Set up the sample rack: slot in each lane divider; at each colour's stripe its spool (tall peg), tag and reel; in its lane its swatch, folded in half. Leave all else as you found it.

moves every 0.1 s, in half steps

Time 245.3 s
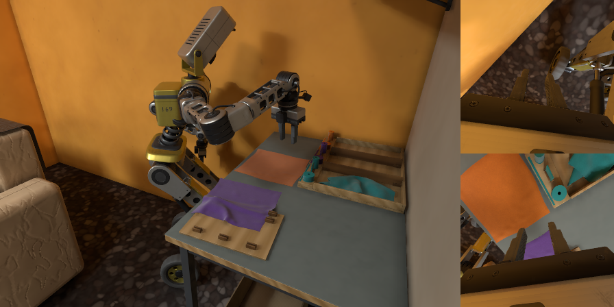C526 R551605484511599509570499428040e490574439 L454709636491599514514515402030e398616637

R466498501500470502500
R466500501500470502500
R466498501500468500500
R466498499500468500500
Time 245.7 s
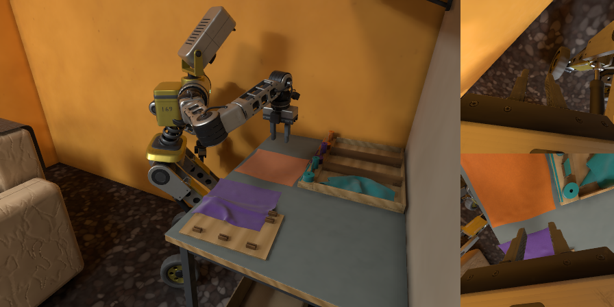C526 R544604484508599511584499446040e485575437 L454709636491599514514515402030e398616637

R466498499500468500500
R464496499500468502500
R464498501500468502500
R468500503500470500500
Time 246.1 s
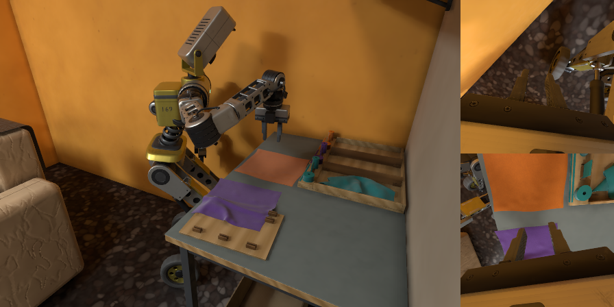C526 R536604484505599513595500468040e480575436 L454709636491599514514515402030e398616637

R478500501500482500500
hold
hold
hold
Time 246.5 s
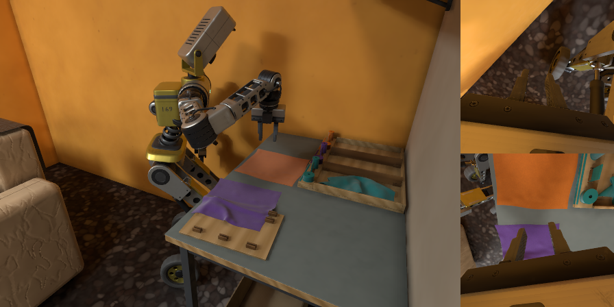C526 R533604484504599513597500476040e478575436 L454709636491599514514515402030e398616637

B500500502
B500500510
B500500521
B500500533
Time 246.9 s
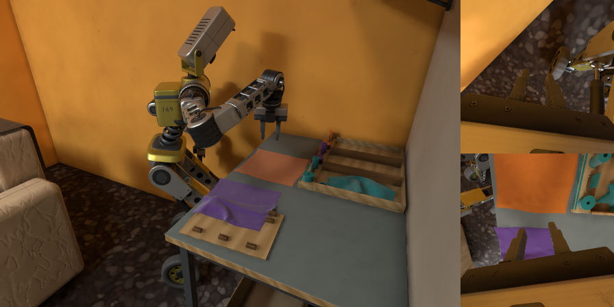C526 R537604487503599513598500480040e482575436 L451709637491599513518515403030e396616635

R502500502 B500500543
L498500500 B500500552
R502500502500498500500 B500500560
B500500567
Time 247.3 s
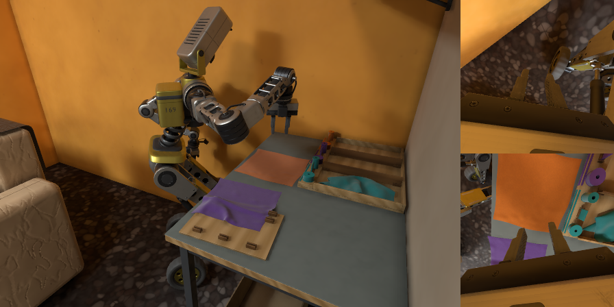C526 R548604503501599514600500497040e501575443 L439709636489599512533515407030e386616626

B500500573
B500500577
B500500579
B500500579
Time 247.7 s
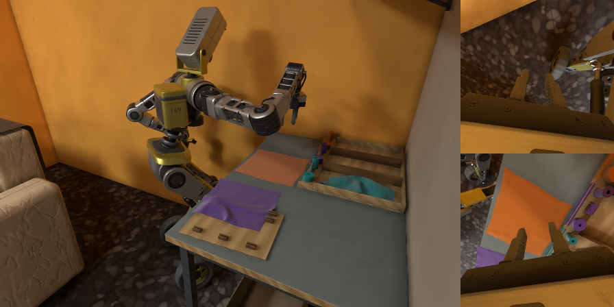C526 R560604528497599513598500520040e527575458 L423709632486599509554515417030e373616610

B500500578
B500500575
B500500571
B500500565
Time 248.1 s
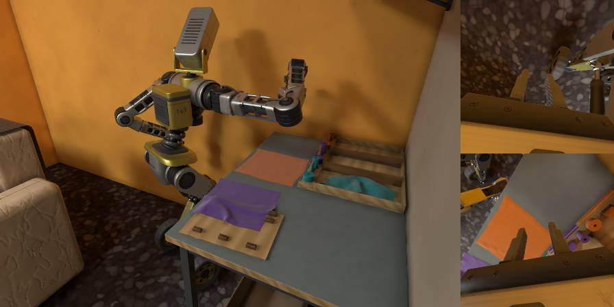C526 R565604553495599512591500541040e549575478 L408709624485599506571515431030e365616592

B500500558
B500500550
B500500540
R500500498 B500500529
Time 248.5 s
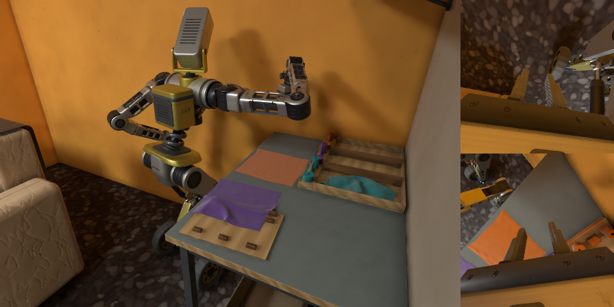C526 R565604569493599512585500553040e561575495 L400709618484599503580515442030e361616579

B500500518
R500500498 B499500508
R500500498 L502500502 B492500502
B479500499
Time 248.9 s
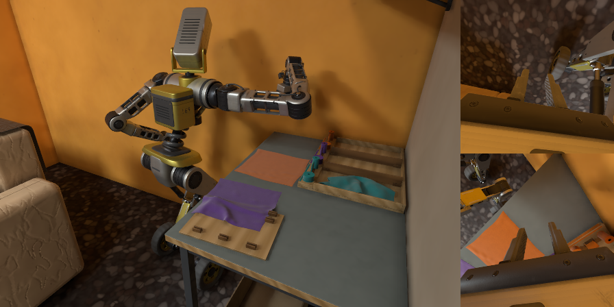C526 R564604570492599511583500555040e562575497 L398709616484599503581515444030e360616575

B464500499
B452500500
B444500500
B440500500
